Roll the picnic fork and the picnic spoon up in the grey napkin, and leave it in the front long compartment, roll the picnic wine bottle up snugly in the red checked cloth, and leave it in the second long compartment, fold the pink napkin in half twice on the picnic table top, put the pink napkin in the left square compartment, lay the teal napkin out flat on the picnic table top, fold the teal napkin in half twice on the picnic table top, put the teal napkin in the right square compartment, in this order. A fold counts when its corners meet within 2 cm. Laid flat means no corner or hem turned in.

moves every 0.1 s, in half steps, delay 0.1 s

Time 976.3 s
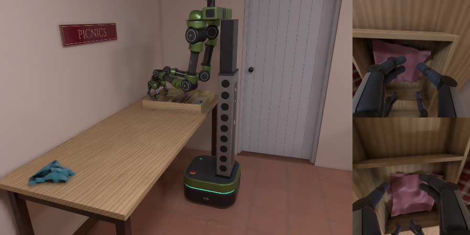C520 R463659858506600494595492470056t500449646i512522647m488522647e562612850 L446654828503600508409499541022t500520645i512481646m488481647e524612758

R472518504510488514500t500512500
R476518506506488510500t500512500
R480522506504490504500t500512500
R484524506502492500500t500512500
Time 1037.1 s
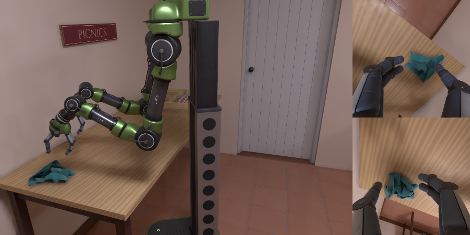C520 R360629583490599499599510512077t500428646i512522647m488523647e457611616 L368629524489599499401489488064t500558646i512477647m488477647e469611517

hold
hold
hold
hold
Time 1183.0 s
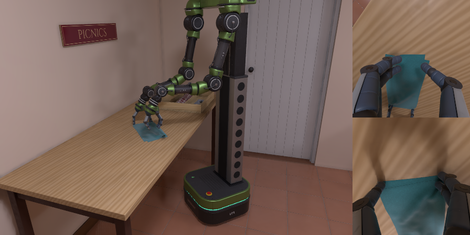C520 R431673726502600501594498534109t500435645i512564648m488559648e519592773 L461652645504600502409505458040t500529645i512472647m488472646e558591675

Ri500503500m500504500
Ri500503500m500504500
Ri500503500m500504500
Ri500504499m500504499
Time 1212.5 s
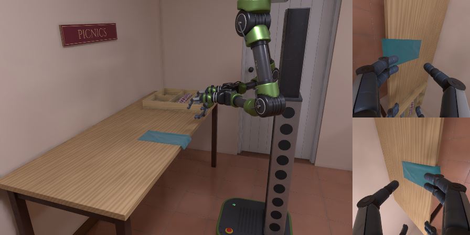C520 R536622662430567525563574478052t500465645i512535647m488534646e657584693 L523622624429566524438425523052t500535645i512466646m488466646e599584525

B493524480
B495517486
B497510492
hold
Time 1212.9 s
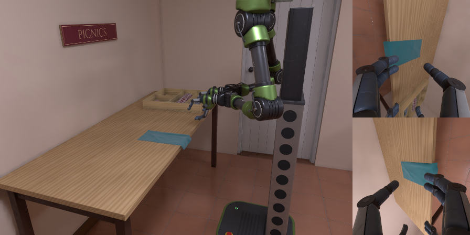C520 R538622658431567528562574475052t500465645i512535647m488534646e660584683 L523622620431566528439425525052t500535645i512466646m488466646e594584519

hold
hold
R500504500 L500504500
R500514498e500514500 L500514498e500514500
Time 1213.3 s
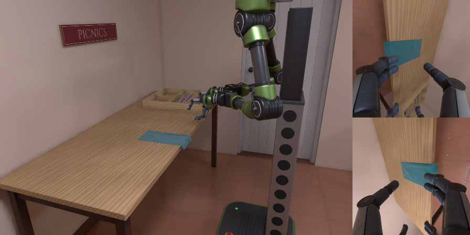C520 R538622659431567528562574475052t500465645i512535647m488534646e660584683 L523622621431566528439425526052t500535645i512466646m488466646e595584518

R500528496e500530500 L500528496e500530500
R500544498e500546500 L500544498e500546500
R502558500e500552500 L502558500e500552500
R502564502e500554500 L502564502e498554502
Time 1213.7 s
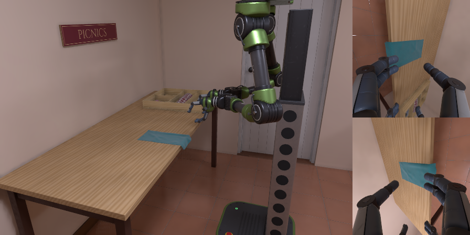C520 R538629658431567528562574475052t500465645i512535647m488534646e660591683 L523629620431566528439425525052t500535645i512466646m488466646e595590518

R502562502e500554500 L502562502e500554502
R500556500e500554500 L500556500e500554500
R500554498e500554500 L500554498e500554500
R500552498e500554500 L500552498e500554500
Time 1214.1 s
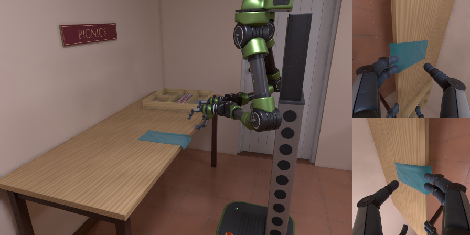C520 R538639658431567528562574475052t500465645i512535647m488534646e660600682 L523639620430566528439425525052t500535645i512466646m488466646e594599519

R500552500e500554500 L500552500e500554500
R500552500e500554500 L500552500e500554500
R500554500e500554500 L502554500e500554500
R502554500e500554500 L502554500e500554500
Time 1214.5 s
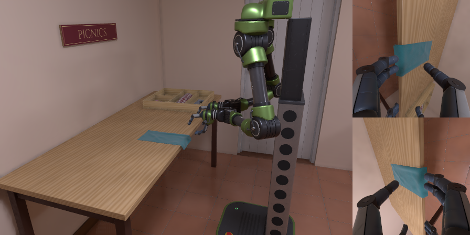C520 R538648658431567528562574475052t500465645i512535647m488534646e660609682 L523648620430566528439425525052t500535645i512466646m488466646e595608519

R502554500e500554500 L502554500e500554500
R502552500e500554500 L500552500e500554500
R500546500e500554500 L500546500e500554500
R500536500e502552502 L500536500e502552498
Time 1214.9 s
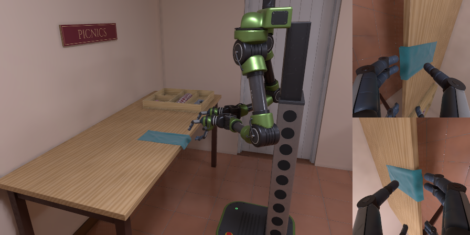C520 R538656658431567528562574475052t500465645i512535647m488534646e660618683 L523657620430566528439425525052t500535645i512466646m488466646e594617519

R500524500 L500524500
hold
hold
hold
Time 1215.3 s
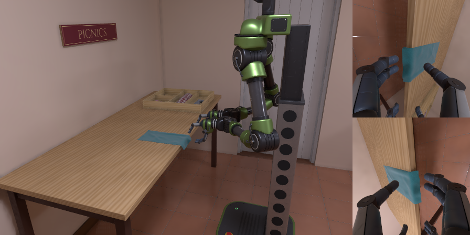C520 R538659658431567528562574475052t500465645i512535647m488534646e660622683 L523659620431566528439425525052t500535645i512466646m488466646e595621518

hold
R500504496500500502500 L502504500500500502500
R498510492502498504500 L502512502502500504500
R494518488504498508500 L502520504504502508500
R492526486504496512500 L500528506506502512500
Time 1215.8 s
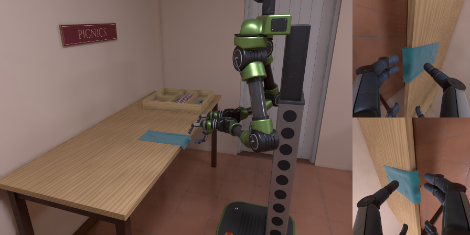C520 R538660658430566528561575476052t500465645i512535647m488534646e659622683 L523661621430565528440424525052t500535645i512466646m488466646e594621519

R488530484504496514500 L498532510506504514500
R486534484504494516500 L496534510506504516500
R484534484506494516500 L494534510508502516500
R484536486506494518500 L492534510508502516500
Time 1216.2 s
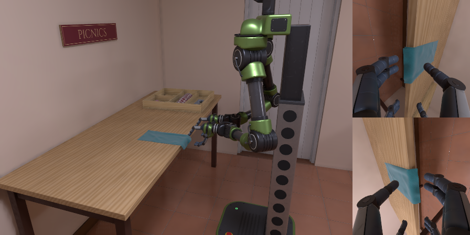C520 R536665655424559528555581479052t500465645i512535647m488534646e656624682 L523666622425558532447419523052t500535645i512466646m488466646e593623521

R482534490506494518500 L490532510508502516500
R482534492504494516500 L488532510506504516500
R480532496504494516500 L486530510506504516500
R480530498506494516500 L486530508506504516500
